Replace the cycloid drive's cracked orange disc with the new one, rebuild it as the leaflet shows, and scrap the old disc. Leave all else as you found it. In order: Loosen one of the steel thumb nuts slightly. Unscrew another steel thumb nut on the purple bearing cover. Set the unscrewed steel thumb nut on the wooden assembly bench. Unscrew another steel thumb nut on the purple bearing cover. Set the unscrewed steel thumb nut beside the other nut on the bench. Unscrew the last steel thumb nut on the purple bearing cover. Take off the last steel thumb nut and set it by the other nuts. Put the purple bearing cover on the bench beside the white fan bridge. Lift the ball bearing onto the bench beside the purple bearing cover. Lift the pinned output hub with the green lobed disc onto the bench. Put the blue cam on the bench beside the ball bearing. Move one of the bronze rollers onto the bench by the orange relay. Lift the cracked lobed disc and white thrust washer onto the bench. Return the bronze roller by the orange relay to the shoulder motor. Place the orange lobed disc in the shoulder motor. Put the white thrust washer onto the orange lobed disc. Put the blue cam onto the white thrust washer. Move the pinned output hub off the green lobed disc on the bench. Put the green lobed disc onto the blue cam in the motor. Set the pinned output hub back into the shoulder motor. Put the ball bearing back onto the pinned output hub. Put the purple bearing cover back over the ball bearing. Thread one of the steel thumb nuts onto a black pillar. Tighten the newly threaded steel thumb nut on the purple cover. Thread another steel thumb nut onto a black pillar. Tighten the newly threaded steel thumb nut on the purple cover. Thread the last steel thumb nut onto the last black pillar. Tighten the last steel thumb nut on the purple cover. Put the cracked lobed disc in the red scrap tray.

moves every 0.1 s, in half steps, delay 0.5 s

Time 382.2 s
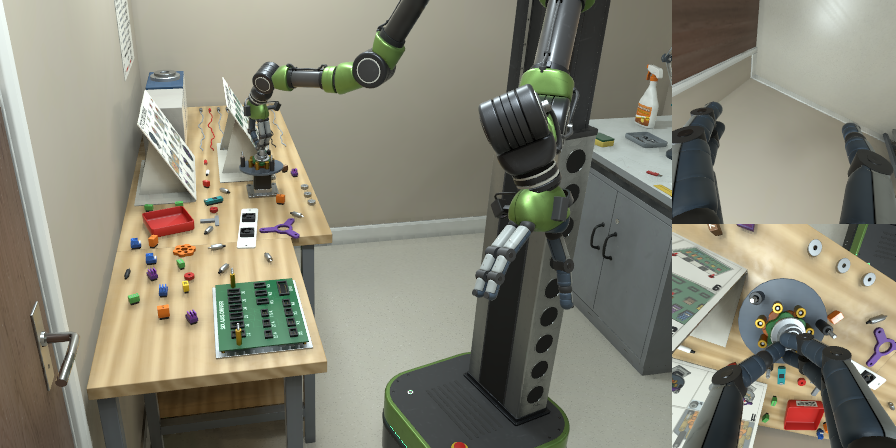C526 R439673757503600496565495424001t500489646i512507646m488507646e527600713 L564618443485588455588533535126t500575645i512426647m488426647e591587538

R503496501i500495501m500495501
Ri500494501m500494501
Ri500496500
hold
hold
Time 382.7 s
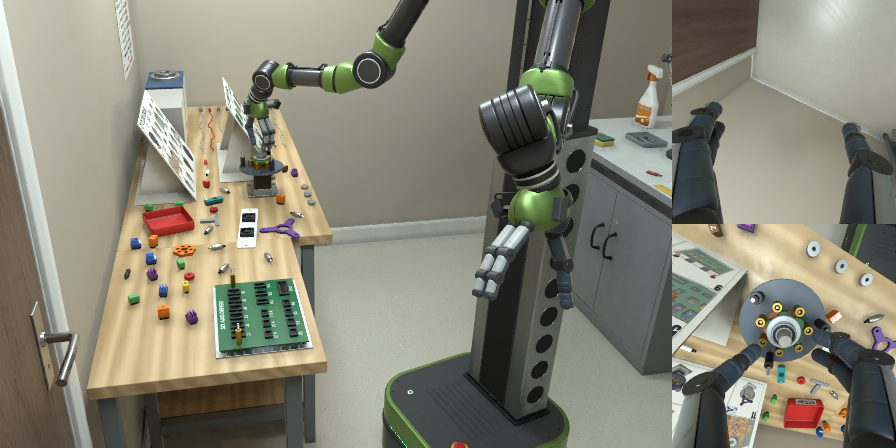C526 R439671757503600496565495424056t500466645i512539646m488539645e528601713 L564618443485588455588533535126t500575645i512426647m488426647e591587538

Ri500499500
hold
hold
hold
hold
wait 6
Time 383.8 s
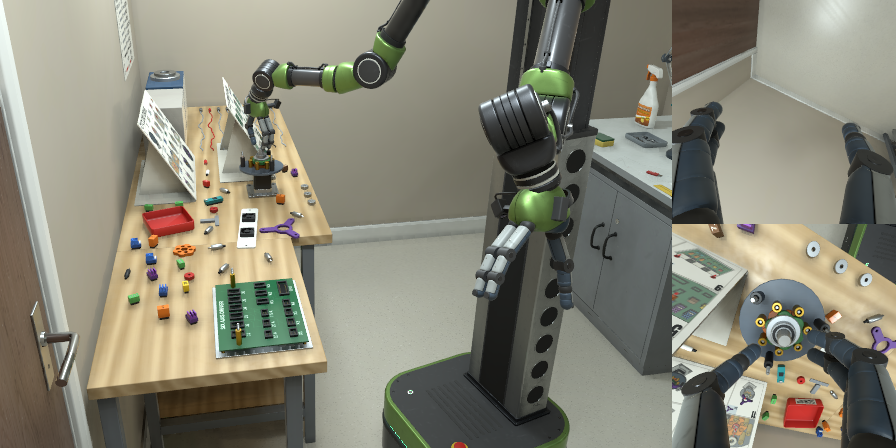C526 R439671757503600496565495424050t500466645i512533647m488533647e528601713 L564618443485588455588533535126t500575645i512426647m488426647e591587538

R501502502t500507500i500493500m500493500
R501504502t500512500i500488500m500488500
R501508502t500501500i500499500m500499500
R501512502t500505499i500496499m500496499
R503514501t500502500i500499500m500499500
R504516502t500506499i500495499m500495499
R504514502t500508498i500493499m500493499
R502512503t500499500i500500501m500499500
R502508503t500502500i500499500m500498500
R502504503t500499502i500500501m500500501
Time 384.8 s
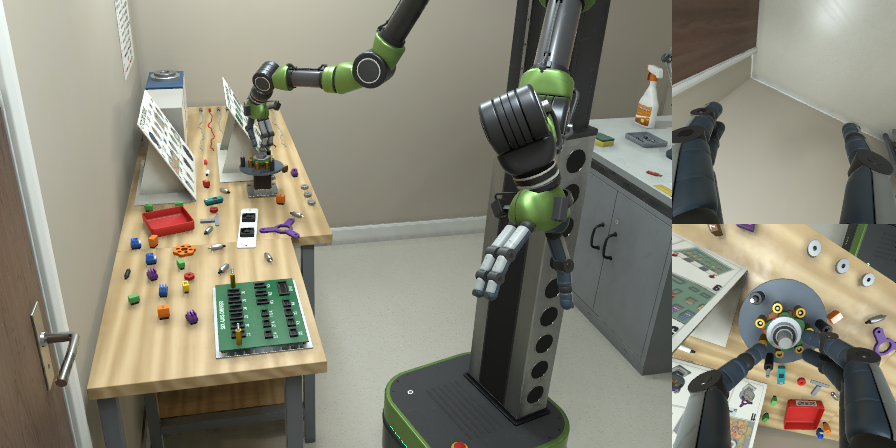C526 R439673757503600496565495424036t500473645i512526646m488526646e527601713 L564618443485588455588533535126t500575645i512426647m488426647e591587538

Rt500502500i500498500m500498500
Rt500507498i500494499m500494499
Rt500499500i500499500m500500501
Rm500501500
hold
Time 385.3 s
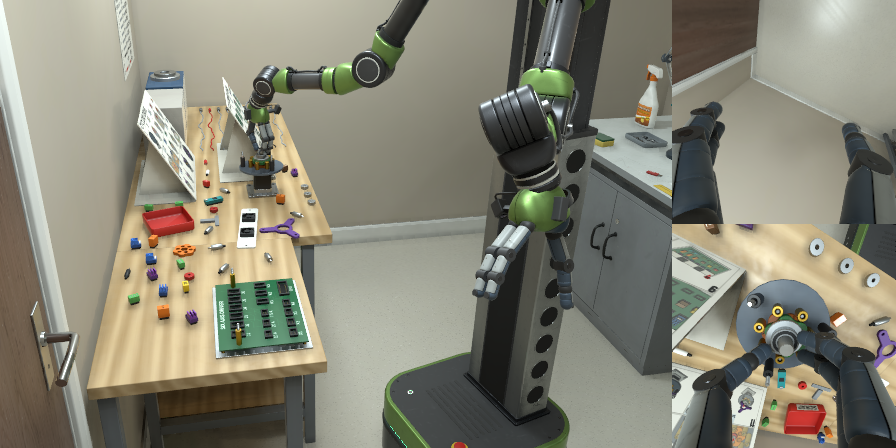C526 R439676758503600496565495424027t500478645i512522646m488522646e527600714 L564618443485588455588533535126t500575645i512426647m488426647e591587538

hold
Rm500501500
Ri500501500
hold
hold
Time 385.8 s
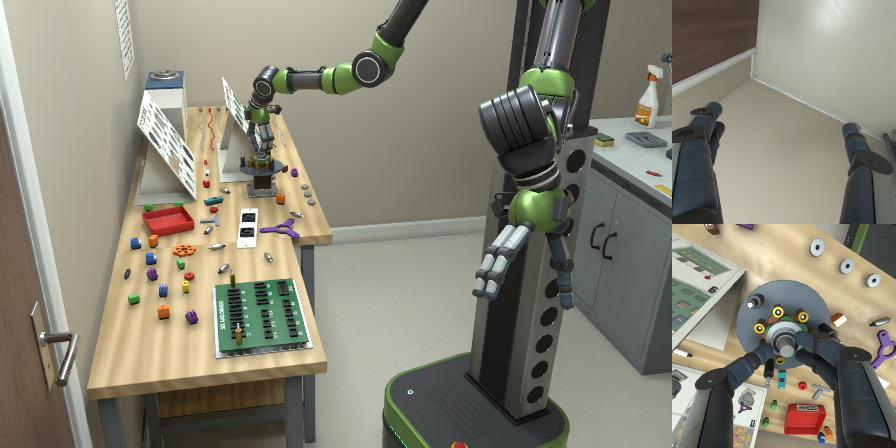C526 R440676758503600496565495424025t500478645i512520646m488520646e527600714 L564618443485588455588533535126t500575645i512426647m488426647e591587538

Rt500503500i500497500m500497500
Rt500504500i500495500m500496500
Rt500505500m500496500
Rt500505500i500495500m500496500
Rt500505500i500495500m500496500
Rt500501500i500499500m500500501
Rt500503499i500497499m500497499
Rt500501500i500499500m500498500
Rt500502499i500498499m500498499
Rt500503499i500497499m500498499
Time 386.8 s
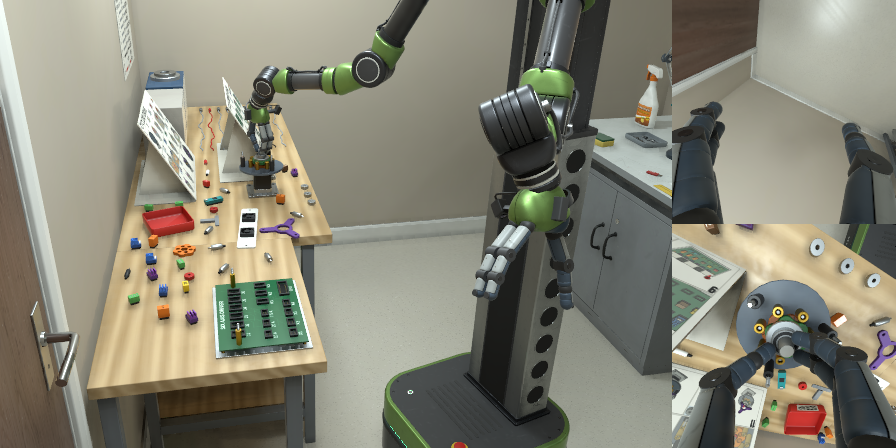C526 R440676758503600496565495424016t500483645i512516646m488517646e527600714 L564618443485588455588533535126t500575645i512426647m488426647e591587538

Rm500498499
hold
hold
hold
hold
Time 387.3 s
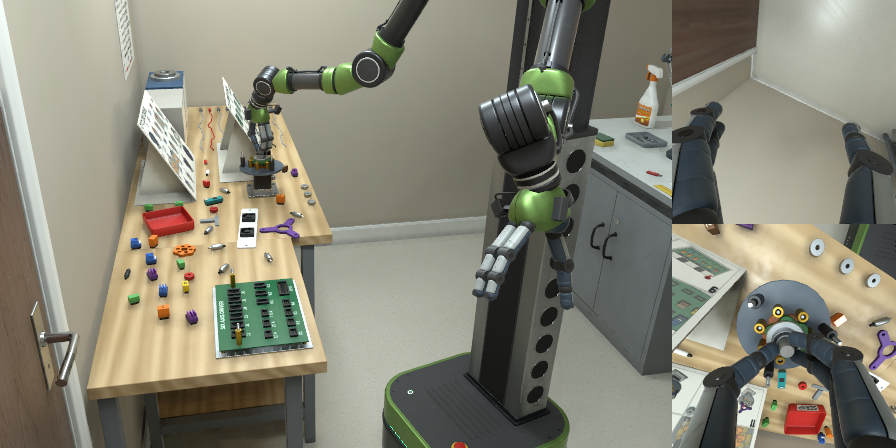C526 R440676758503600496565495424010t500486645i512513646m488513646e527600714 L564618443485588455588533535126t500575645i512426647m488426647e591587538

hold
hold
hold
hold
hold
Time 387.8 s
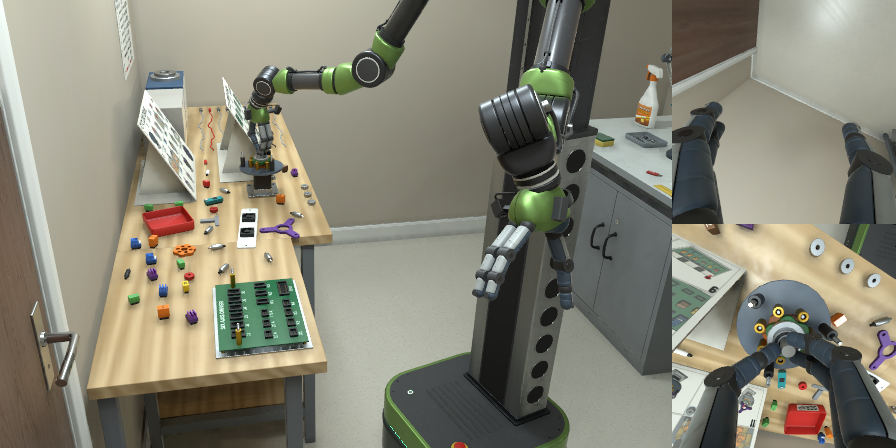C526 R439676758503600496565495424007t500488644i512511645m488512645e527600714 L564618443485588455588533535126t500575645i512426647m488426647e591587538

hold
hold
R502496499
hold
R500494500
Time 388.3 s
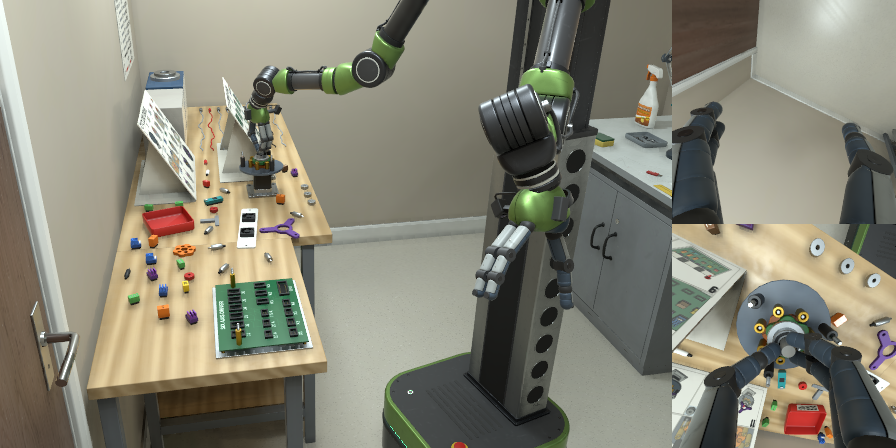C526 R439676758503600496565495424006t500488644i512511645m488512645e527600714 L564618443485588455588533535126t500575645i512426647m488426647e591587538

R501492502
R501490502
hold
R503492501t500501500
R503492501
R503492501
Rt500499501i500502501m500501501
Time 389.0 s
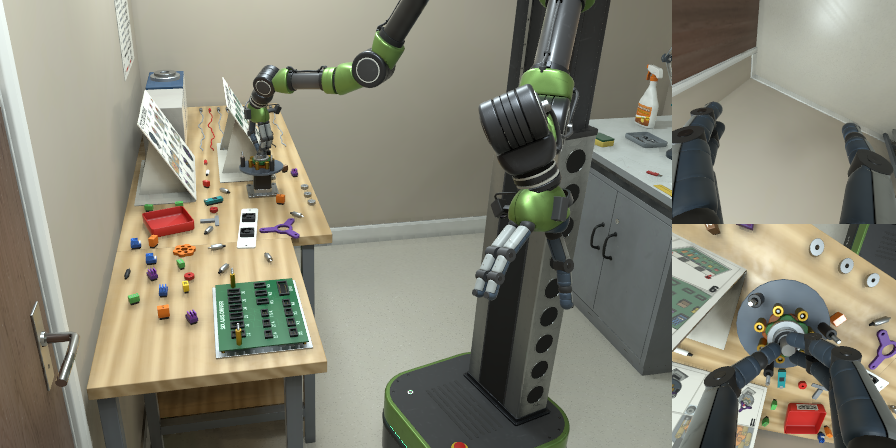C526 R439675758503600496565495424006t500488644i512511645m488512645e527600714 L564618443485588455588533535126t500575645i512426647m488426647e591587538

R501496502t500501500i500499500m500499500
Rt500498501i500502501m500500501
Rm500500501
hold
hold
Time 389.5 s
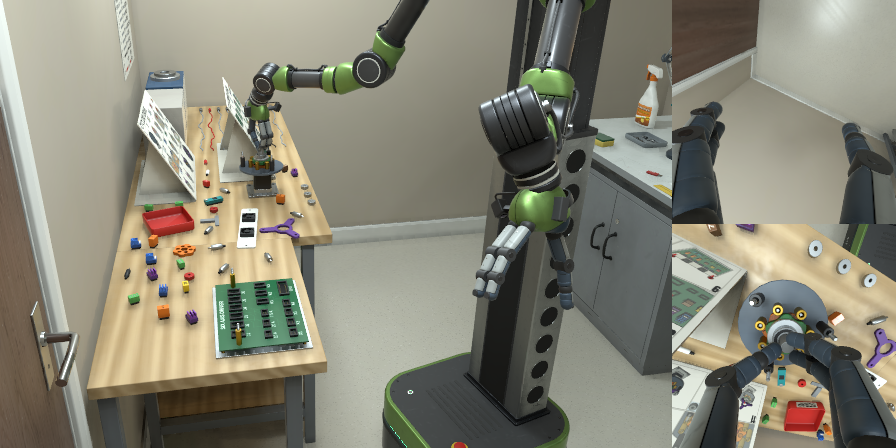C526 R439674758503600496565495424006t500489644i512511645m488512645e527600714 L564618443485588455588533535126t500575645i512426647m488426647e591587538

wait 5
Rt500492500i500508500m500508500
Rt500490500i500510500m500509500
Ri500508500m500508500
hold
hold
hold
hold
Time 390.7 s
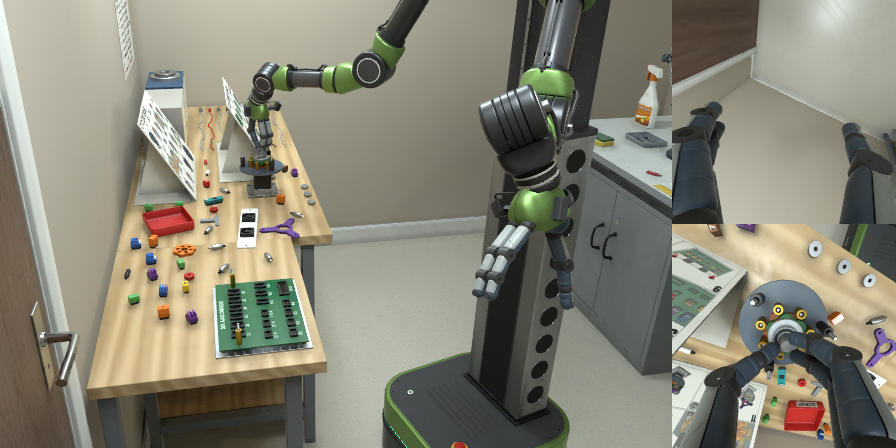C526 R439673758503600496565495424012t500485645i512514646m488514647e527600714 L564618443485588455588533535126t500575645i512426647m488426647e591587538

hold
R501502502
R501504502
R501506502
R501508502
R502510499
R502512499
R502508499
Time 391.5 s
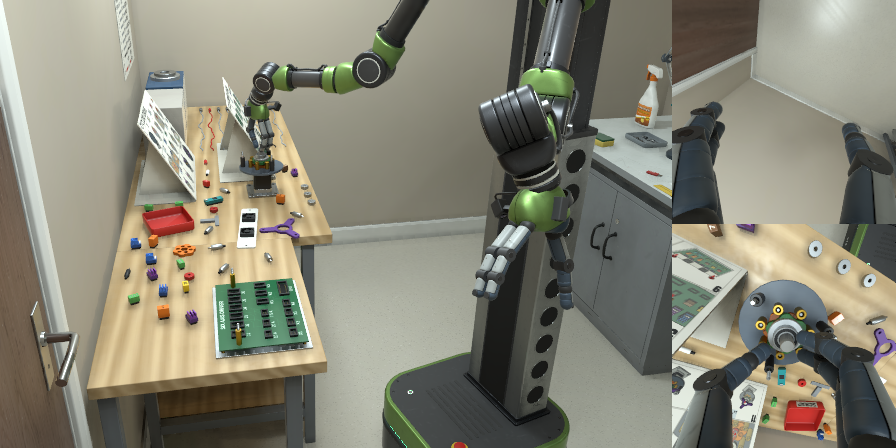C526 R439673758503600496565495424028t500477645i512522646m488522647e527600714 L564618443485588455588533535126t500575645i512426647m488426647e591587538

R500506500
hold
hold
hold
hold
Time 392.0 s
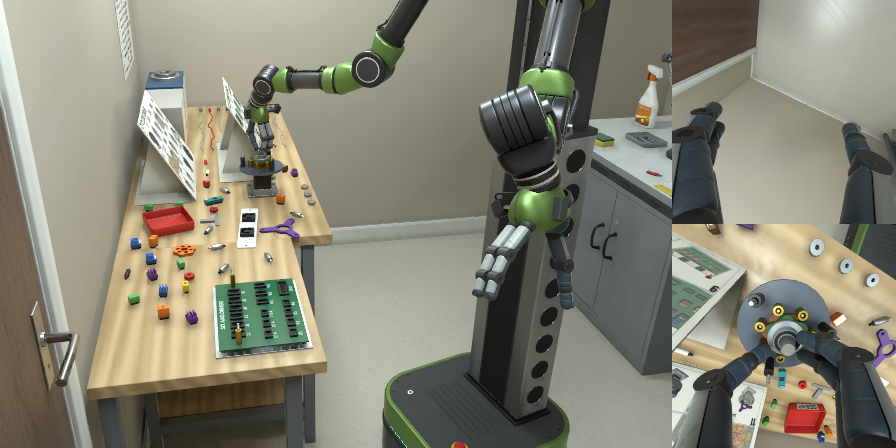C526 R439676758503600496565495424028t500477645i512522646m488522647e527600714 L564618443485588455588533535126t500575645i512426647m488426647e591587538

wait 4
Rt500503500i500497500m500496500
Rt500511500i500489500m500489500
Rt500503499i500498499m500497499
Rt500501500i500499500m500497500
Rt500504500i500495500m500495500
Rt500504500i500496500m500495500
Rt500504500i500495500
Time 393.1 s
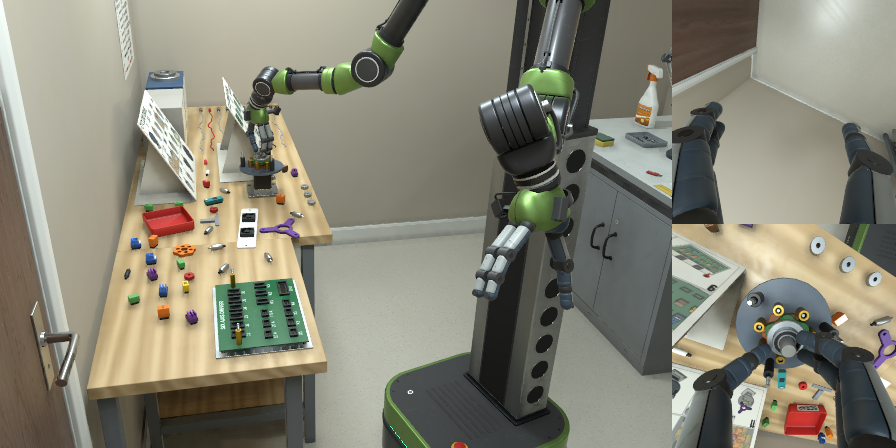C526 R439676758503600496565495424027t500478645i512521646m488521647e526600714 L564618443485588455588533535126t500575645i512426647m488426647e591587538

Ri500499499m500498499
Rt500505498i500495498m500495498
Ri500496499
hold
Rt500504499i500496499
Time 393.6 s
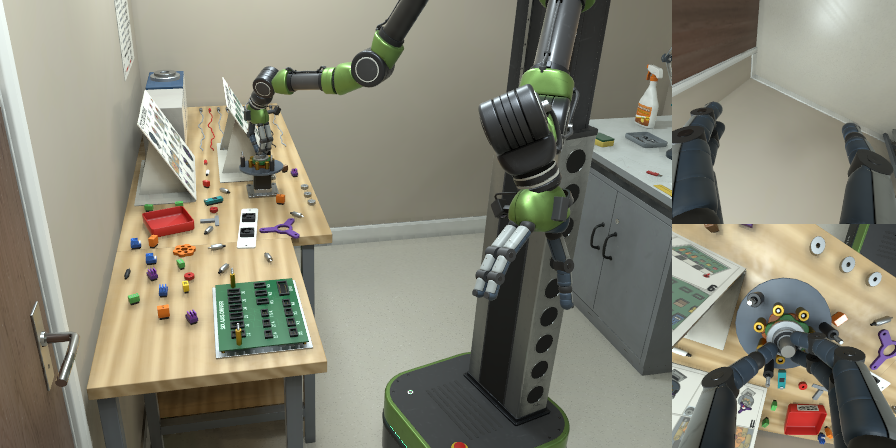C526 R439676758503600496565495424011t500485645i512514647m488513647e526600714 L564618443485588455588533535126t500575645i512426647m488426647e591587538

Ri500494498m500498499
Rt500504498i500494498
Rt500505498i500494498m500497499
hold
Rt500501500i500498500m500500501
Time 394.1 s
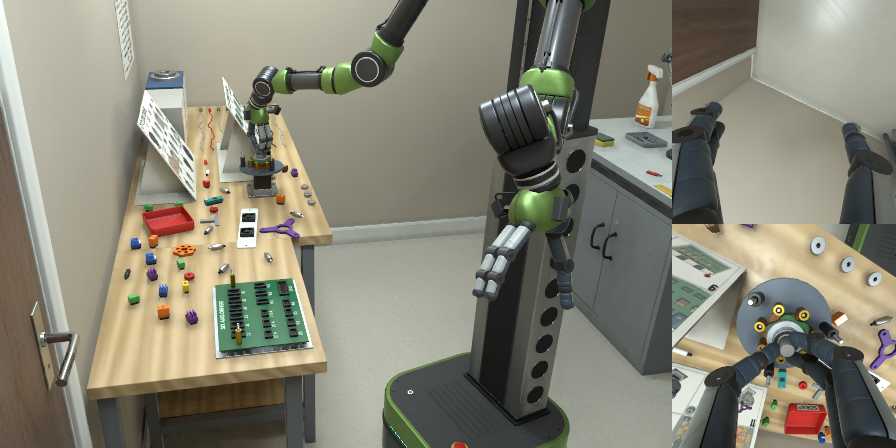C526 R439676758503600496565495424005t500489644i512514646m488507645e526600714 L564618443485588455588533535126t500575645i512426647m488426647e591587538

Rt500500501i500499500m500502501
Rt500501500i500498500m500501501
hold
hold
hold
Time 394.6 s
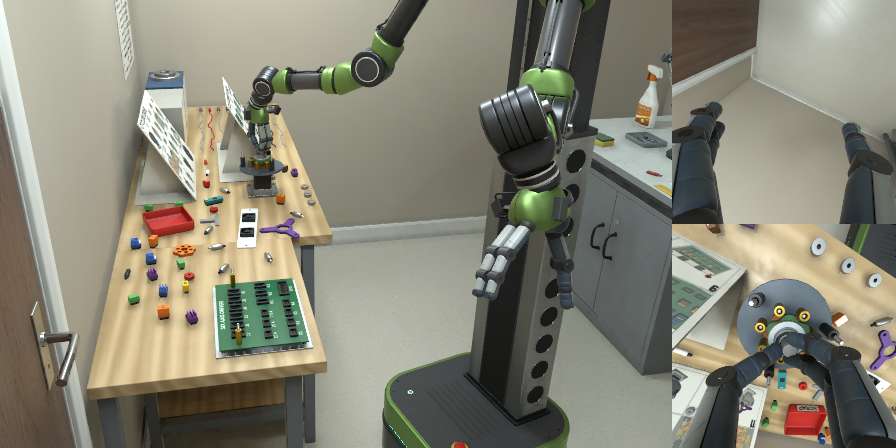C526 R439676758503600496565495424000t500491643i512510645m488505644e526600714 L564618443485588455588533535126t500575645i512426647m488426647e591587538

hold
R503498501
hold
R503496501
R502496503
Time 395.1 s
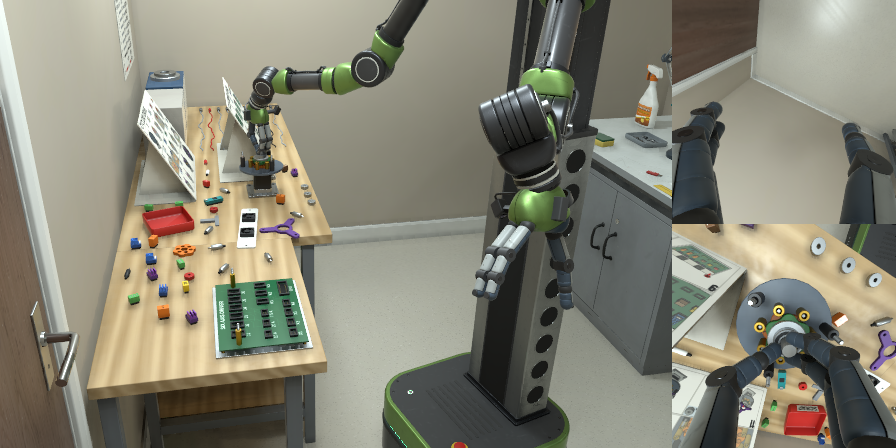C526 R439676758503600496565495424002t500489644i512511646m488507645e526600714 L564618443485588455588533535126t500575645i512426647m488426647e591587538

R502494503
Rm500499500
R503496501
R503496501t500504499i500496498
Rt500502500i500498499
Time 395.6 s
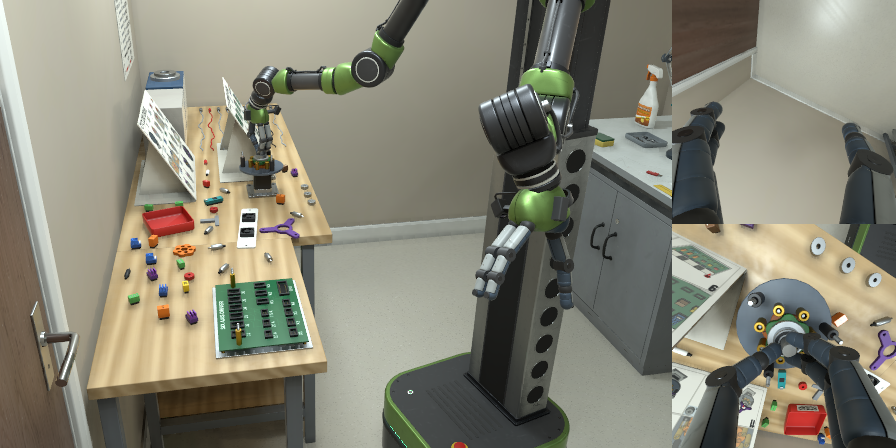C526 R439676758503600496565495424003t500489644i512511647m488507645e527600714 L564618443485588455588533535126t500575645i512426647m488426647e591587538

Ri500498499
Rt500503499i500497499
Rm500499500
Rt500503499m500501500
R503500501i500498499
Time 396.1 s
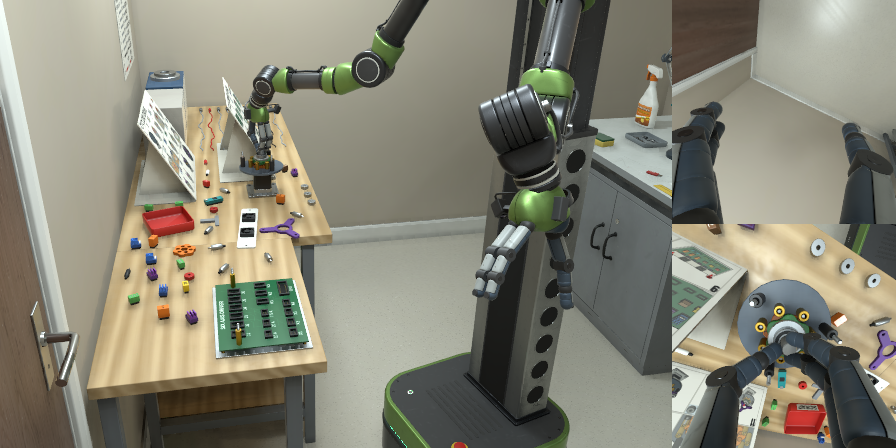C526 R439675758503600496565495424002t500490644i512511646m488506645e527600714 L564618443485588455588533535126t500575645i512426647m488426647e591587538

Rt500502500
hold
Rt500502499i500497499m500499500
hold
Rt500503499
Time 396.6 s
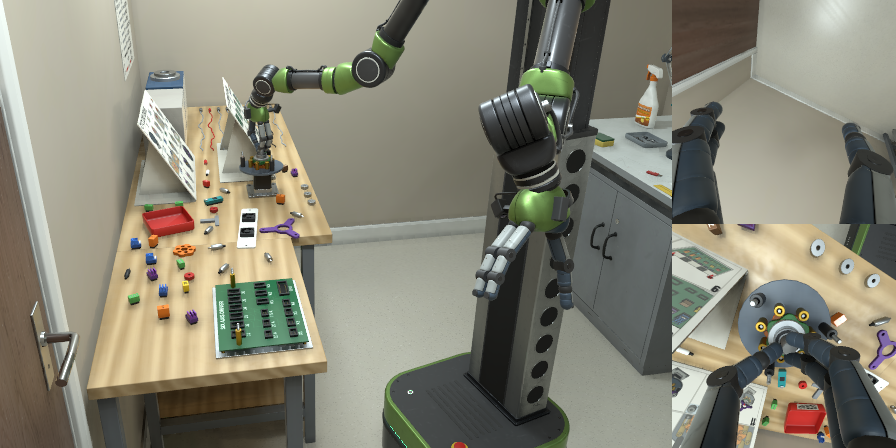C526 R439675758503600496565495424002t500490644i512511646m488507645e527600714 L564618443485588455588533535126t500575645i512426647m488426647e591587538

Rt500502499
Rt500503499m500498500
Rt500502499m500499500
hold
hold
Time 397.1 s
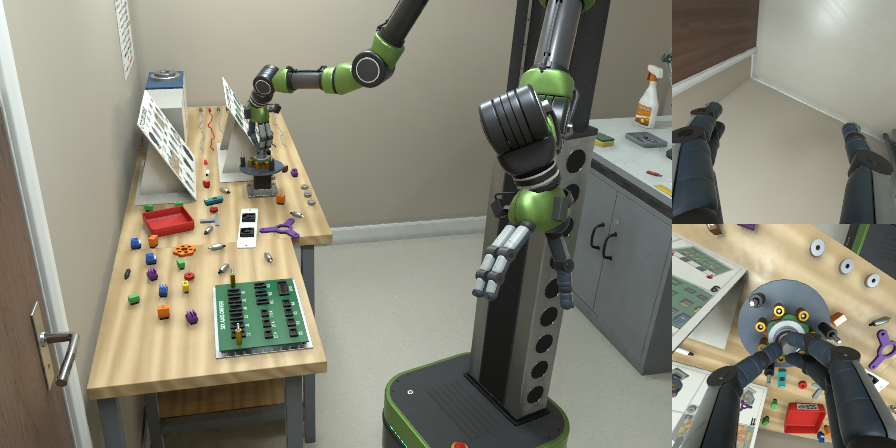C526 R439675758503600496565495424002t500490644i512511646m488507645e527600714 L564618443485588455588533535126t500575645i512426647m488426647e591587538

Rt500503499m500499500
Ri500497499m500498500
hold
Rt500502500m500501500
Rm500501500
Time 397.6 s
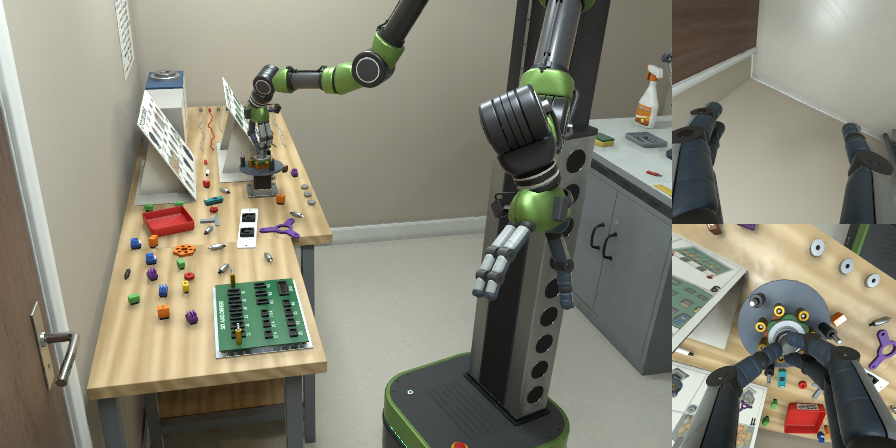C526 R439675758503600496565495424002t500490644i512510646m488507645e527600714 L564618443485588455588533535126t500575645i512426647m488426647e591587538

Rm500499500
Rm500499500
Rt500503499m500499500
hold
Rt500501500i500499500
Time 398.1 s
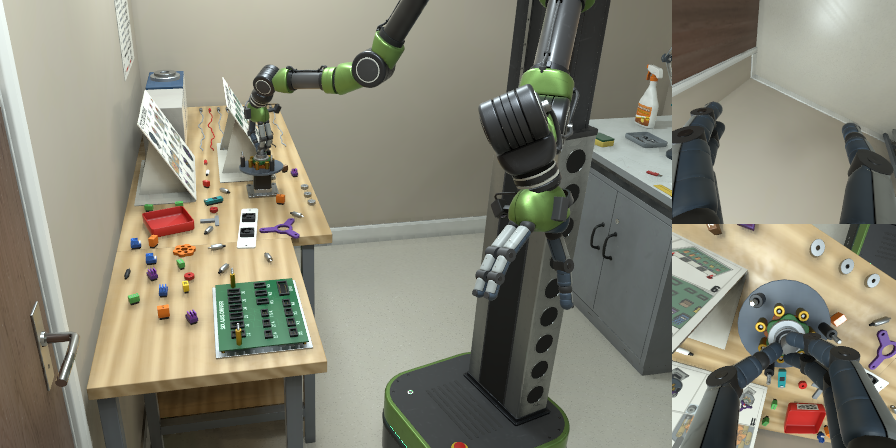C526 R439675758503600496565495424001t500490644i512510646m488506645e527600714 L564618443485588455588533535126t500575645i512426647m488426647e591587538

hold
Rm500502501
Rt500502499i500498499
hold
Rm500501500
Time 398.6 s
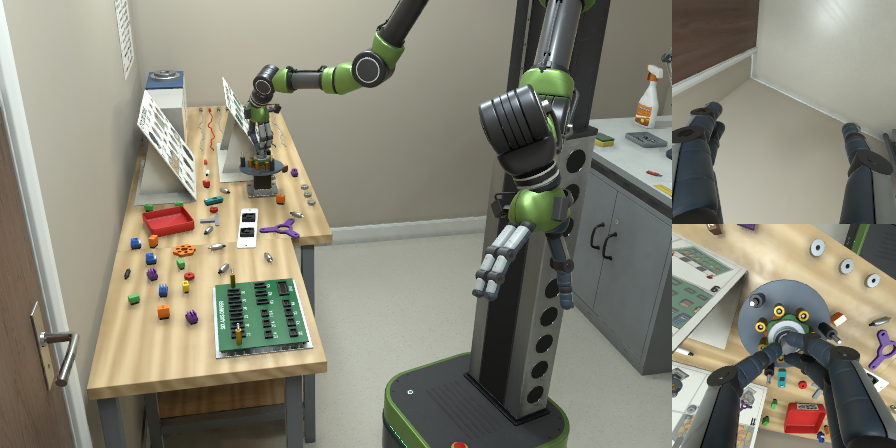C526 R439675758503600496565495424002t500490645i512510646m488506645e527600714 L564618443485588455588533535126t500575645i512426647m488426647e591587538

hold
hold
Rt500503499i500497499m500499499
Rt500504499i500496499m500498499
hold
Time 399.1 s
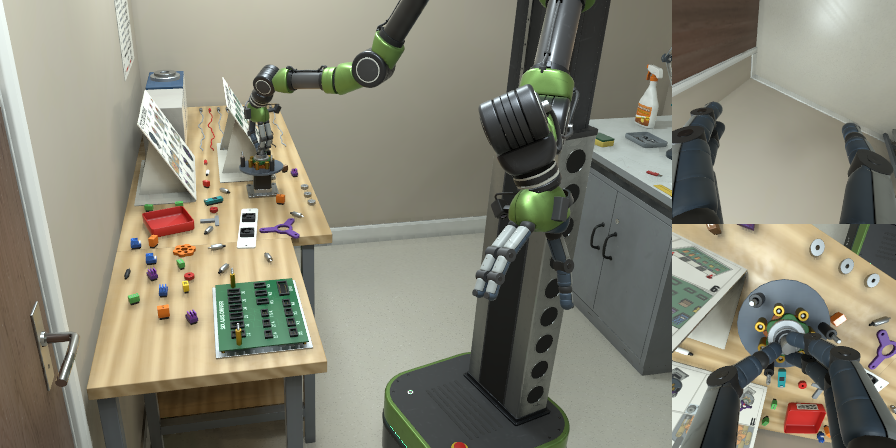C526 R439675758503600496565495424003t500489645i512511646m488508646e527600714 L564618443485588455588533535126t500575645i512426647m488426647e591587538

hold
hold
Rt500501500i500499500m500499500
hold
Rm500500501
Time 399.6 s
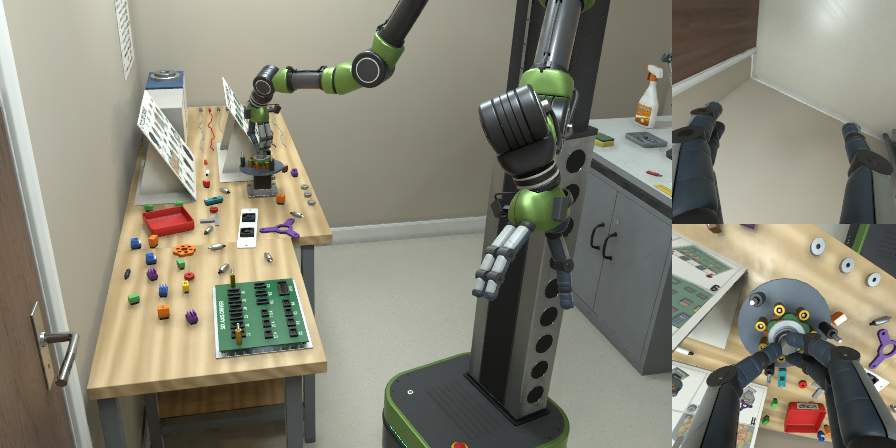C526 R439675758503600496565495424002t500490644i512510646m488508645e527600714 L564618443485588455588533535126t500575645i512426647m488426647e591587538

hold
hold
hold
hold
Rt500501500i500499500
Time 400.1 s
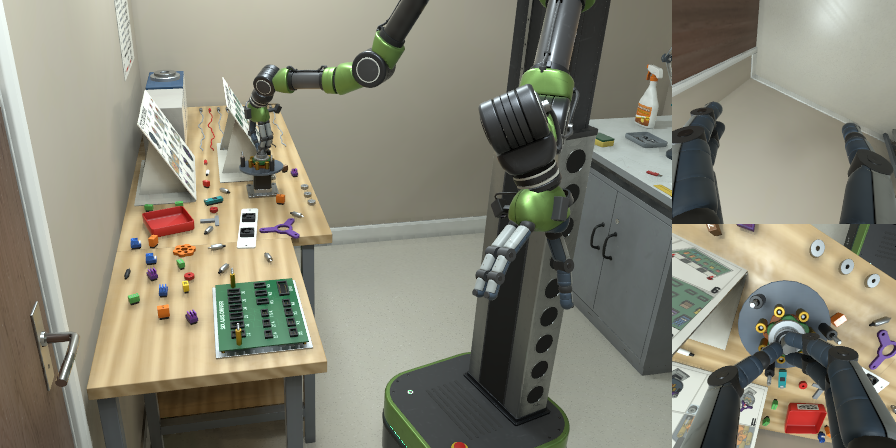C526 R439675758503600496565495424001t500490645i512509646m488508645e527600714 L564618443485588455588533535126t500575645i512426647m488426647e591587538

Rm500500499
Rt500501500m500501500
hold
Rt500501500i500500499
hold
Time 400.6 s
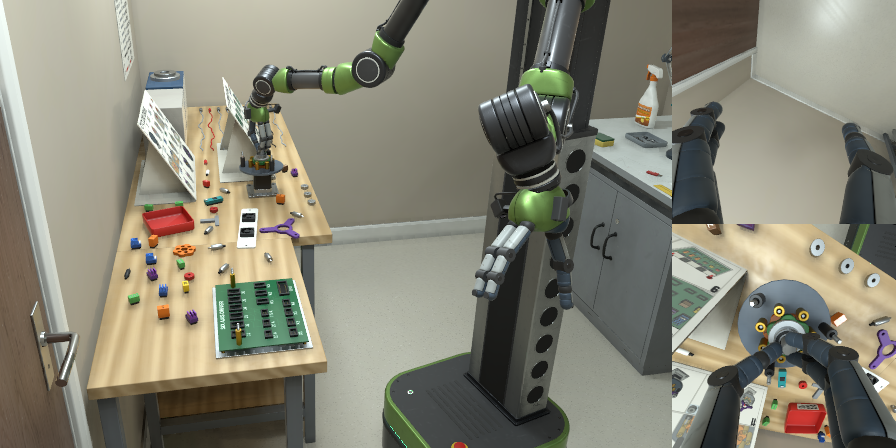C526 R439675758503600496565495424002t500490645i512510646m488509646e527600714 L564618443485588455588533535126t500575645i512426647m488426647e591587538

Rt500500499
Rt500500499i500500501
hold
Rt500504499i500497499m500498499
Rt500506498i500495498m500496498
